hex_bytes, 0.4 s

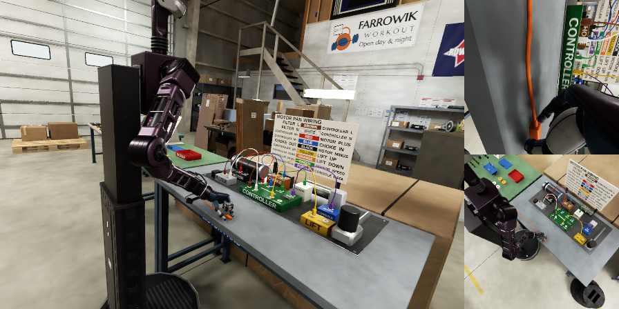R 21 452 803, 54 64 -55, 71 0 70, 15, tips 13 20 105, 13 59 105, 6 37 62, -9 34 56, -18 33 50. Base. Camera 463, 2 24 97, 100 -8 0

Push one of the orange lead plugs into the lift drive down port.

800800800800800800F4480286F803808788800800800800800800800800800800800800800
